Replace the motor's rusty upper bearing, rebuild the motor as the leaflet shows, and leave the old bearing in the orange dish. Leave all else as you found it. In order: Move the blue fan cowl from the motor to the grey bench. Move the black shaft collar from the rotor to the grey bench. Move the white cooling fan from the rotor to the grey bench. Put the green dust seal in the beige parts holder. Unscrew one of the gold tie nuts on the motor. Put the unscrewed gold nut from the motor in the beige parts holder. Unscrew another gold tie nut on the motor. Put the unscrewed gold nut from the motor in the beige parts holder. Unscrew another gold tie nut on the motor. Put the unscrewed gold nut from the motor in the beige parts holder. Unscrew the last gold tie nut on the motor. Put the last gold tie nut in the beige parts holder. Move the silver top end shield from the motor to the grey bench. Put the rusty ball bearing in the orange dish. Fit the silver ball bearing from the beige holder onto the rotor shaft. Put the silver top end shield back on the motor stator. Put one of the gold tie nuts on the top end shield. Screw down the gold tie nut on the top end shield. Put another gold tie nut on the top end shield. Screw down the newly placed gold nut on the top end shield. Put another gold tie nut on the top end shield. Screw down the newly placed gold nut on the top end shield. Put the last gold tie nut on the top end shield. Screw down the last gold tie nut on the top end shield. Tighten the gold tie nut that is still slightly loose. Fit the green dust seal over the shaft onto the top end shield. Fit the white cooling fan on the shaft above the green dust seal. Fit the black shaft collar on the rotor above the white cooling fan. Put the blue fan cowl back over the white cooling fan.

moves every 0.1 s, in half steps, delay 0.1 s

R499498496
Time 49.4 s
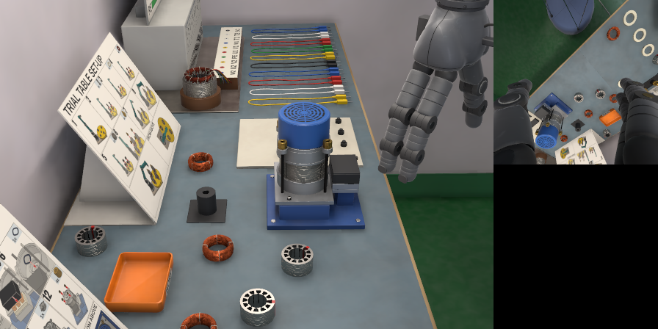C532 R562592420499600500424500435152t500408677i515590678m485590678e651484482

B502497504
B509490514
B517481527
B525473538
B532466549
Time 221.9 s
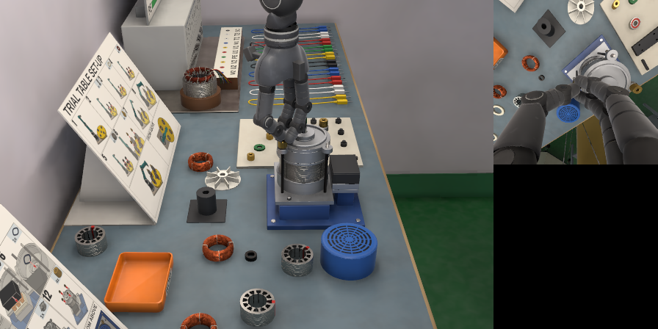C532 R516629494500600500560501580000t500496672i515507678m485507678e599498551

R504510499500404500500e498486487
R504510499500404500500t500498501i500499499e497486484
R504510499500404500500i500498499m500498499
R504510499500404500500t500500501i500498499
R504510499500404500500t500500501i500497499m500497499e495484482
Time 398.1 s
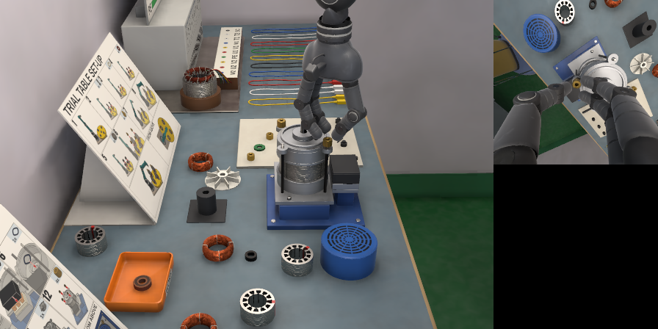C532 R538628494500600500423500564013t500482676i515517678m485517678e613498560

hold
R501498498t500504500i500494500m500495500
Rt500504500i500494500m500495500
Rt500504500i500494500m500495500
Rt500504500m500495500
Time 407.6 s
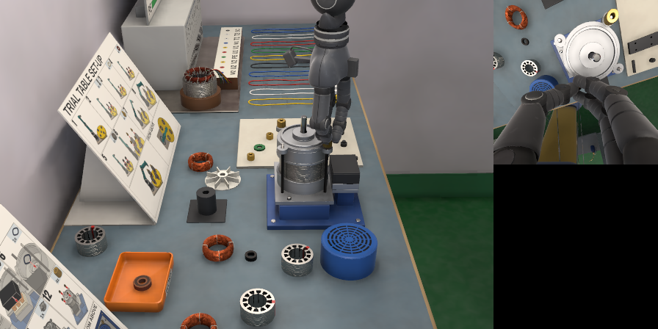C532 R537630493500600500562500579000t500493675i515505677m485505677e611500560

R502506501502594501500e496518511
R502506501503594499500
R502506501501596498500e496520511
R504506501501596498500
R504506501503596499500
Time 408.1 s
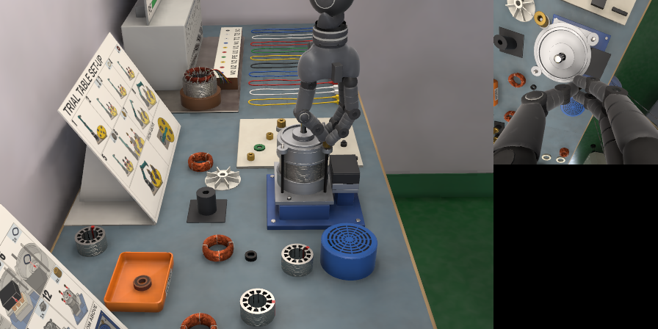C532 R537630494500600499600500501000t500494675i515505677m485505677e611504563

R504506499503596499500e496520511
R504506499501598498500
R504506499500596500500e500520513
R504506499500594500500
R505506497501594498500e497520510
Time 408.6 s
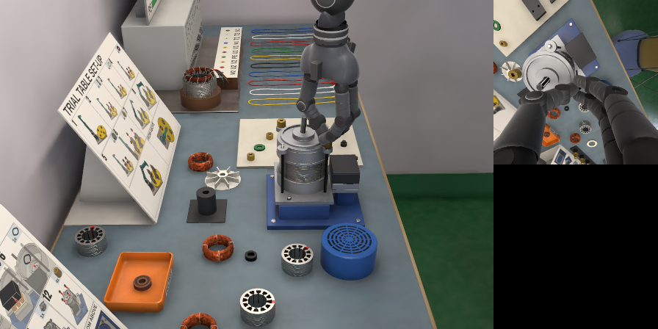C532 R537630495499600499563500422000t500494675i515504677m485505677e611508566

R505506497501596498500
R504506495501596498500e498520512
R504506495500596500500
R504506495500596500500e499518510
R504506495500596500500
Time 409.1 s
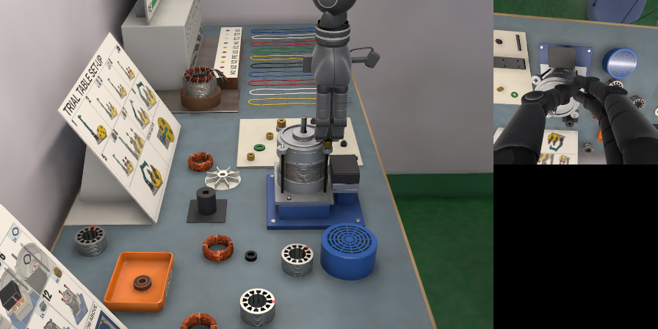C532 R538630495499600500478500403000t500493675i515504677m485505677e611510567

R502506494500596500500e497520510
R502506494500596500500
R502506494500596500500e499518510
R500506494498596499500
R500506494500596500500e497518510
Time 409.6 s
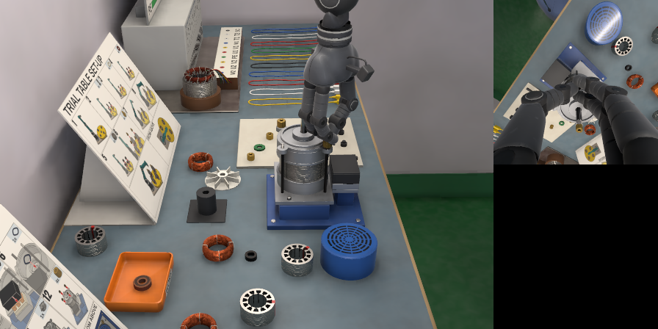C532 R538630494500600500410500457000t500493675i515504677m485505677e610514569

R500506494500596500500
R498506493500596500500e498518508
R499506496500576500500
R499506496499540502500
hold
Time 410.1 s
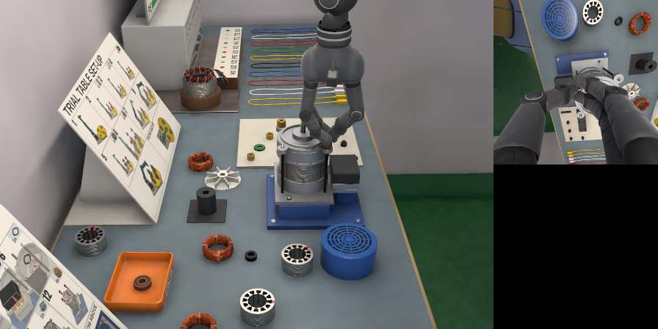C532 R538630494500600500404500526000t500493675i515504677m485505677e610516570

hold
R499496497502496501500
R499486497502484501500
R501486498500454500500e510490501
R503490499500424500500e510490501
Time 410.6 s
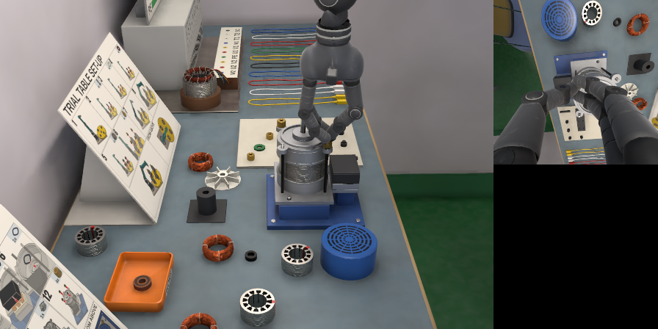C532 R538628494500600500400500509000t500493675i515504677m485505677e610514569

R503496499500410500500e508494502
R503498499500408500500t500501500i500499500m500499500
R501498498500408500500t500500501i500499500m500499500e504494499
R501498498500408500500i500499500m500499500
R499496497500408500500i500500499m500499500e504492499
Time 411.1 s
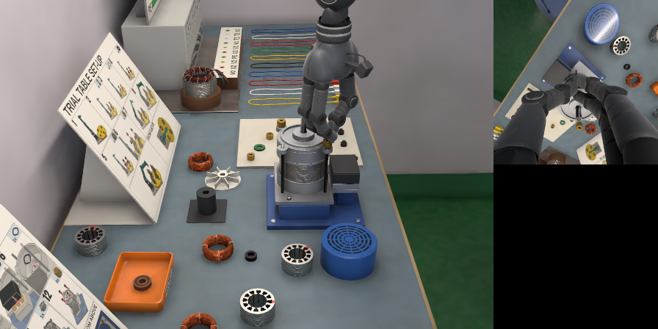C532 R538628494500600500430500429000t500493676i515505678m485505678e611512568

R499496497500410500500t500500499i500500499m500500499
R499498497500408500500t500499500i500501500m500500499e503492497
R501500498500406500500t500501500i500499500m500499500
R501498498500408500500i500498500m500498500e503494497
R499496497500408500500
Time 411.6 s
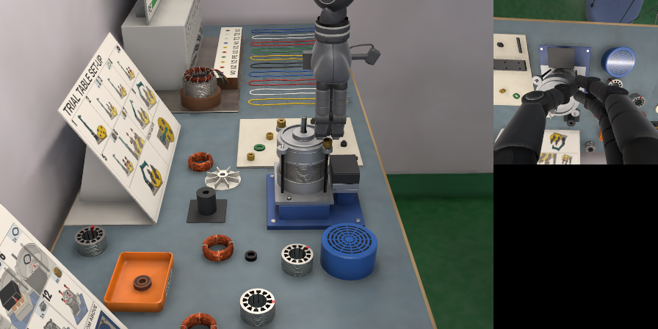C532 R537628495500600500510500401000t500493676i515506678m485506678e612509566

R499496496500408500500t500500499i500499500m500499500e501490496
R501498496500408500500t500499500
R499498496500408500500t500499500e503492499
R499498496500408500500t500501500m500499499e503490497
R501498496500410500500
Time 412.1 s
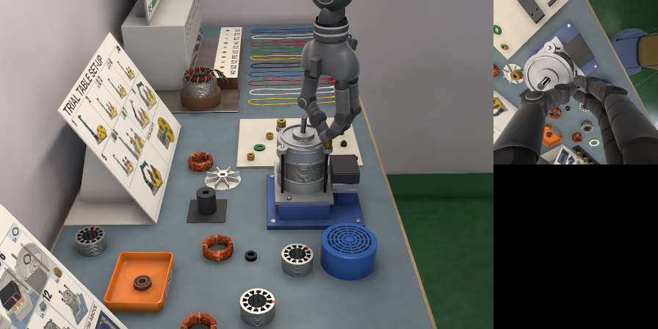C532 R537628494500600500584500446000t500492676i515505678m485505678e611505564

R501498496500410500500e503490497
R501496496500408500500
R500496494500408500500e504488495
R501498496498408499500
R501498496500408500500e503490497
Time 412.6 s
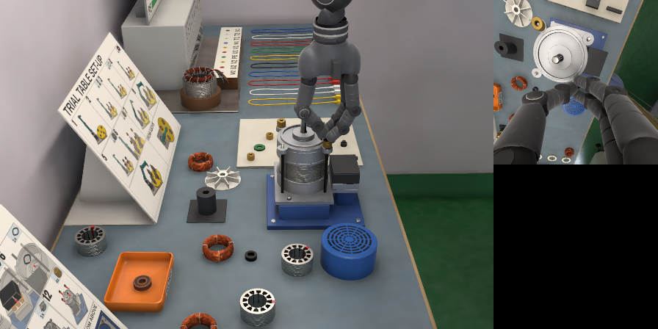C532 R537628494501600500595499530000t500492676i515506678m485506678e611502562

R501498496499406502500
R504496495500404500500e504488495
R503498497500406500500
R501498496500406500500e504488493
R503498497498408499500
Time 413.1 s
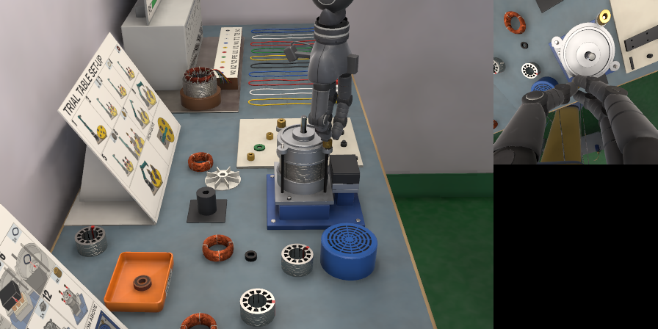C532 R537628494500600501535499594000t500492676i515506678m485506678e612498559

R503496497500408500500e506488496
R503496497499408502500
R503498497500408500500e505490497
R504498499500408500500
R503496499500408500500e506490496
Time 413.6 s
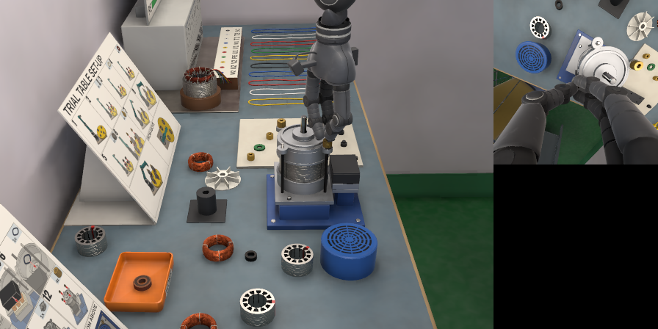C532 R538628494500600501449499586000t500492676i515506678m485506678e613494557

R501498498500416500500
R501506496500452500500
R501514496500488500500
R501512498500512500500e494510504
R501510498500530500500t500502500i500498499m500498499e494520513
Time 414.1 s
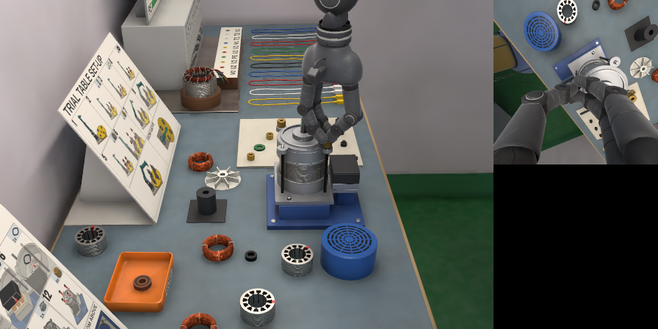C532 R538630494500600500422499563000t500493675i515506678m485506678e612493556

R499510497500558500500t500504499i500497498m500496499e490550532
R498510499500584500500t500504499i500496498m500496498
R498510499500596500500
R499510497502596501500
R499510497503596499500t500505498i500496498m500496498e491520508
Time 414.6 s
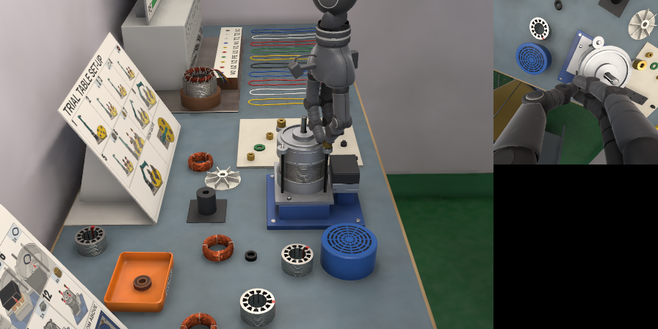C532 R538630493500600500485500599000t500494675i515505678m485505677e611501562

R498508499503596499500t500505498i500493498m500495498e493516508
R500508500502598501500m500494498e494520511
R500508500502596501500e496520511
R500508500502594501500e494522511
R502508501503596499500t500503499i500497498m500497498e494522511
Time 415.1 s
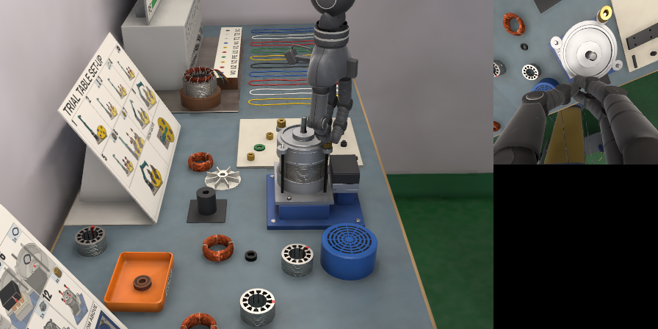C532 R537630493500600500568500573000t500494675i515505678m485505677e610505563

R502508501503596499500e496520511
R502508501501596498500e496522511
R502508501501596498500t500505499i500495498m500495499e498522514
R504508501503596499500e496520511
R504508499503596499500m500495498e496520511
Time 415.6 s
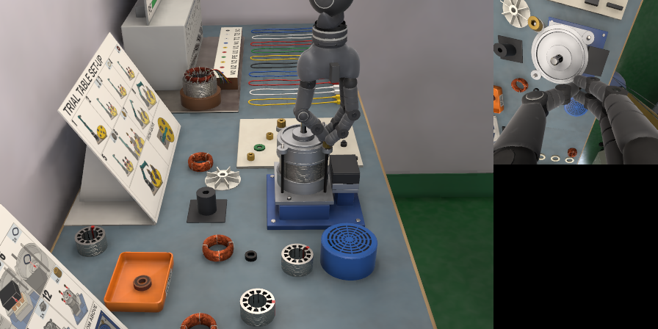C532 R537630494500600500600500491000t500495675i515505678m485505678e610508566

R504508499501594498500t500503499i500496498m500496498e499514508
R504508499500594500500t500502500i500497499m500497499e501504503
R505508497500594500500t500503499e501508504
R505508497501592498500i500496498m500496498e497518510
R505508497501594498500m500496498e496522511
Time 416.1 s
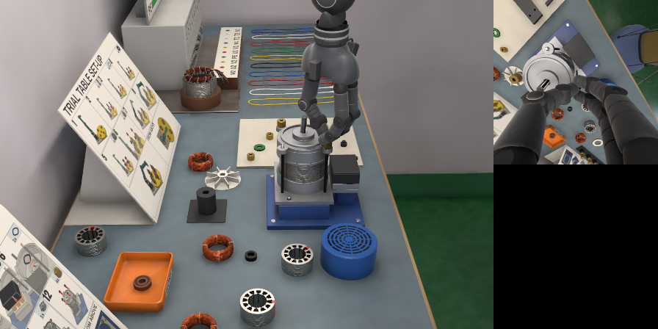C532 R537630495500600500556500417000t500494675i515505678m485506678e611509567

R503508497501594498500e498522512
R504508495500596500500t500504499m500495498e500522513
R504508495500596500500i500495498e500522513
R502508494498596499500e498522512
R502508494498594499500e499520510
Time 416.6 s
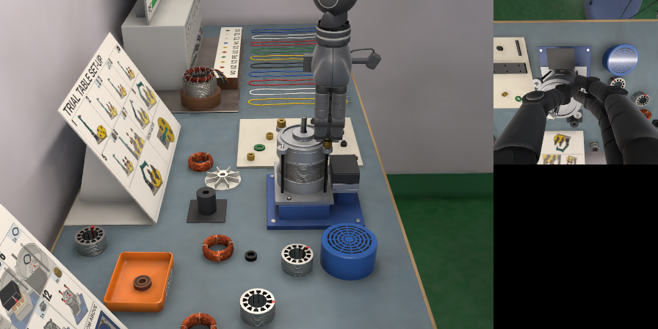C532 R538630495500600500471500404000t500494675i515505677m485505677e611512568

R502508494500596500500i500496498e497522510
R500508494500596500500m500496498e497522510
R500508494500594500500e498522512
R500508494499596502500e499522510
R500508494499596502500e501520511
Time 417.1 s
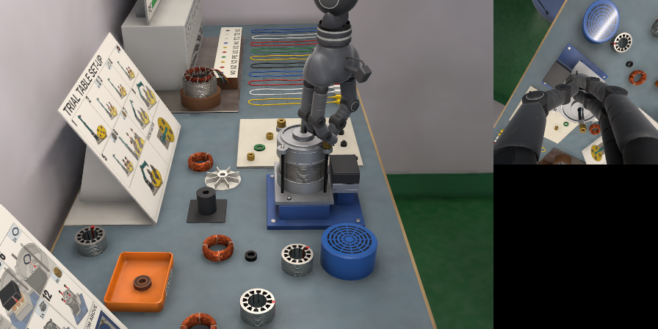C532 R538630494500600501407500464000t500494675i515505677m485505677e610515569

R497508495499596502500i500496498m500495498e499520510
R497508495500592500500e499520510
R499508496500564500500e499518508
R499508497499526502500e502514507
hold
